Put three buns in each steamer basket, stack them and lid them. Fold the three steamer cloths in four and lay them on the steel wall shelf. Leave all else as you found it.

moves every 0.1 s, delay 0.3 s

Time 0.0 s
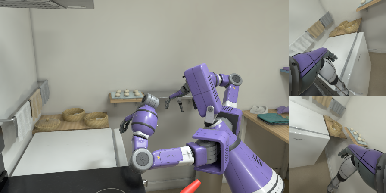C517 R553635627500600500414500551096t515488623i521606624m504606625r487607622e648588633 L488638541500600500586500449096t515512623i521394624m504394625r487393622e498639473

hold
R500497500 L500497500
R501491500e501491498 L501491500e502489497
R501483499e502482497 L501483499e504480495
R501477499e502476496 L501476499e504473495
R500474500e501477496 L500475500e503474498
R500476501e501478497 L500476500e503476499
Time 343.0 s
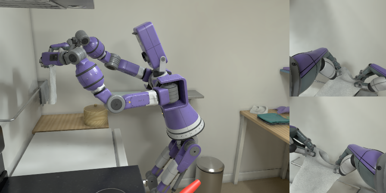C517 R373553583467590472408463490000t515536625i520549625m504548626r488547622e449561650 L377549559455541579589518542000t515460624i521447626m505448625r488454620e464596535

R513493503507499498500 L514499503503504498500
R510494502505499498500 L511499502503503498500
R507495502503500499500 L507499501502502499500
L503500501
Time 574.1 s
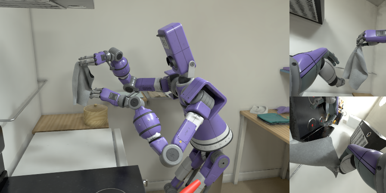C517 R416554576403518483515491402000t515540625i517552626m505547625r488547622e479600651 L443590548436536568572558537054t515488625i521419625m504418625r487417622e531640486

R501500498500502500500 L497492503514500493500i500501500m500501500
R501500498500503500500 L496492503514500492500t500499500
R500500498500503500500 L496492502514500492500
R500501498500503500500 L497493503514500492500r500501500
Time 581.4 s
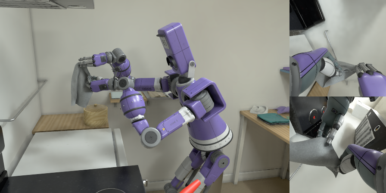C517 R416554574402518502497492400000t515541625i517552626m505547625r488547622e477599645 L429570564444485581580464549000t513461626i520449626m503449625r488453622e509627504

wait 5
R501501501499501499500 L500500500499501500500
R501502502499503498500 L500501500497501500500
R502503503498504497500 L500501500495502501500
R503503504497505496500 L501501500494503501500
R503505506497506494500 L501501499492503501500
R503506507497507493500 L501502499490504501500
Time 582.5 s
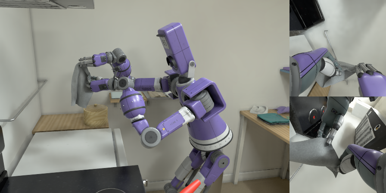C517 R416555574402519503495491401000t515541625i517552626m505547625r488547622e477599645 L429570564444486582580465549000t513460625i521449626m503449625r488453622e509627503

R503507507496508492500 L501502500489504501500
R504508507495508492500 L501502499490504501500
R504508506496508493500 L502501499490504502500
R504509506496508493500 L502501500489504502500
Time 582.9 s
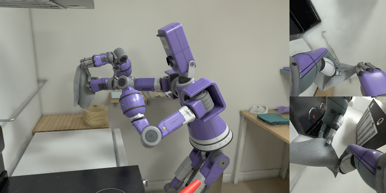C517 R417557577404527510486488402000t515541625i517552626m505547625r488547622e477598644 L430571564448495585583471548000t513460625i521449626m503449625r488453622e509624500

R505508505496508492500 L501502500489504501500
R505508506496508492500 L500501500489504501500
R505508505496508492500 L500502500490504501500e500487490
R505509505496508493500 L502502500490504502500
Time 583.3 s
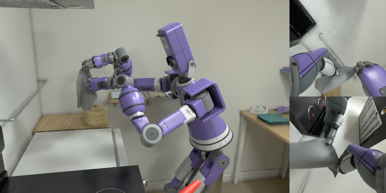C517 R419561580409538519474484405000t515541625i517552626m505547625r488547622e476598643 L431572564453507588586480548000t513460625i521449626m503449625r488453622e509620496

R506509504496508493500 L502502499490504502500
R506509504496509492500 L502502500489504501500
R505508503496508492500 L501502501489504501500
R505509504495508492500 L501501500489504502500
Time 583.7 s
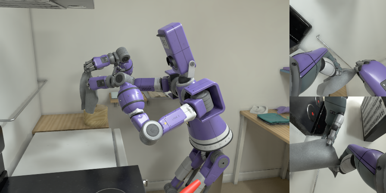C517 R421565582417549526461483409000t515541625i517552626m505547626r488547622e476598641 L431574564458520588588488545000t513459625i521449626m503449625r488453622e509615492

R505510503495508493500 L502502500490504501500
R505510502496508493500 L502501500490504501500
R506510502496508492500 L501501500489504501500
R506510502496508492500 L501502500489504502500
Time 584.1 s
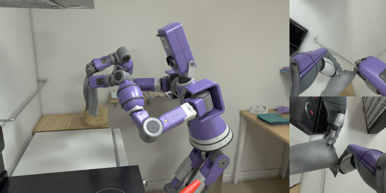C517 R424569584426559532449482416000t515542625i517553626m505547626r488547622e475597638 L432575564462533587591496541000t513459625i521449626m503449625r488453622e508611490

R505508502497507493500 L502502501491504501500
R504507501497506495500 L502501501493503501500
R503505502498505496500 L501500500494502501500
R502504501498503497500 L501501500495502501500
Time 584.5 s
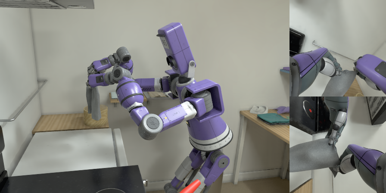C517 R427573585437569536438484423000t515542625i517553626m505547626r488547622e475598635 L433576564467545583593503536000t513459625i521449626m503449625r488453622e508606489

R501502501
hold
hold
hold
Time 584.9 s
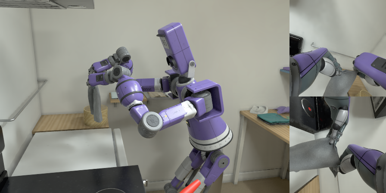C517 R428576586444574538432486428000t516542625i517553626m505547626r488547622e475598634 L433577564469552580594507532000t513459625i521449626m503449625r488453622e507604489

hold
hold
hold
hold
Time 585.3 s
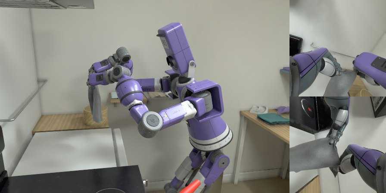C517 R428576586444574538432485428000t516542625i517553626m505547626r488547622e475598634 L433577564469552579595508532000t513459625i521449626m503449625r488453622e507604489

hold
hold
hold
hold
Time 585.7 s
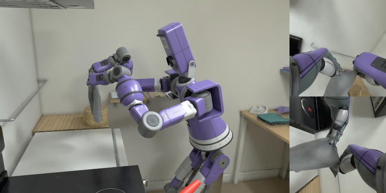C517 R428576586444574538432485428000t516542625i517553626m505547626r488547622e475598634 L433577564469552579595508532000t513459625i521449626m503449625r488453622e507604489

R503499497500501501500 L503499497
R506499495501501502500 L506499494501499501500
R509498491501500503500 L510498491502499502500
R511497489501500505500 L514498489502499502500
R514497486501501506500 L517497487502499502500
R517497484502501507500 L519497484503498503500
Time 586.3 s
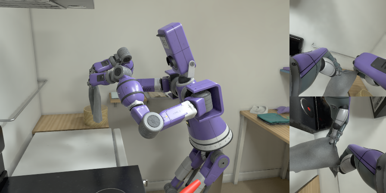C517 R430576585443573539431485429000t516542625i517553626m505547626r488547622e475598633 L435577563468551580594508532000t513459625i521449626m503449625r488453622e508604488

R518497482502501508500e498494492 L521496483503498503500
R518497481502501508500e499485498 L522497483503499503500e518505480
R515498485502501506500e499481502 L519497485503499503500
R512497488501501505500e500481503 L516497488502499503500
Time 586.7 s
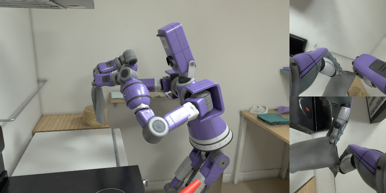C517 R436575579437566540433479429000t516542625i517553626m505547626r488547622e474598630 L442575557464547581593511535000t513459625i521449626m503449625r488453622e513607482

R508499490501500504500e500486501 L511500492502499501500
R506498493e500487501 L508499495501500501500
R503501496e500494501 L504501497
L502499499
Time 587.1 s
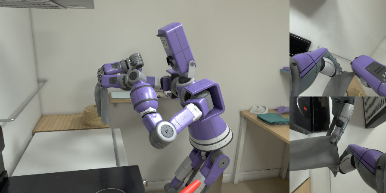C517 R442573574432559543434474430000t516542625i517553626m505547626r488547622e474591630 L450574552461543581592514537000t513459625i521449626m503449625r488453622e520609476

R500499500500500500500
hold
hold
hold
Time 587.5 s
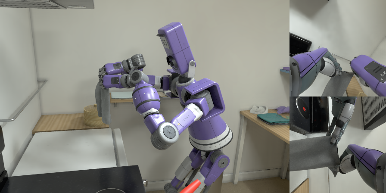C517 R443573572431558543434474429000t516542625i517553626m505547626r488547622e474587630 L452574551460542582592514537000t513459625i521449626m503449625r488453622e522610474

hold
hold
hold
hold
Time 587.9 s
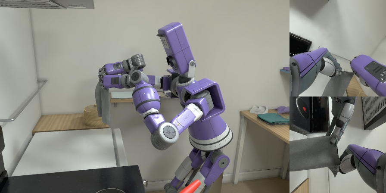C517 R443573572431558543434474429000t516542625i517553626m505547626r488547622e474588630 L452574551461542582592514537000t513459625i521449626m503449625r488453622e522610474

B500500499
B500499494
B499499488
B498499481
B497499475
B496499469
B495499462
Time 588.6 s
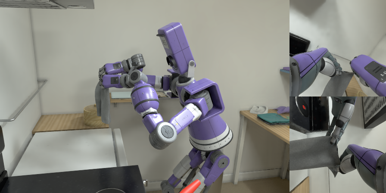C517 R443573576432558544433474431000t516542625i517553626m505547626r488547622e475588632 L451574554463542583593514535000t513459625i521449626m503449625r488453622e520610475

B495498455
B495498451
B494498444
B493498440
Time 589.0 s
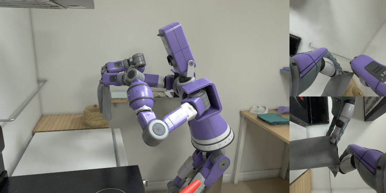C517 R445573589436558551427474437000t516542625i517553626m505547626r488547622e481588641 L451574567471542586596514526000t513459625i521449626m503449625r488453622e513610481

B492498435
B492497430
B491497427
B491497424
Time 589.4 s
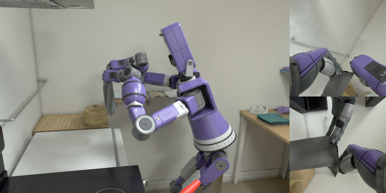C517 R450573612445558560417474450000t516542625i517553626m505547625r488547622e494588657 L452574589485542589599514510000t513459625i521449626m503448625r488453622e500610494

B491498420
B490497416
B490497414
B490497412
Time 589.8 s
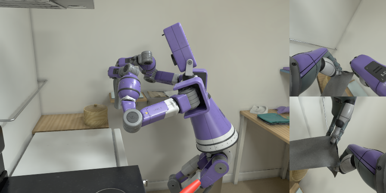C517 R463573640459558570409474469000t516542625i517553626m505547625r488547622e515588674 L460574617504542591598514489000t513459625i521449626m503448626r488453622e487610513

B490497412
B489497410
B490497412
B490497409
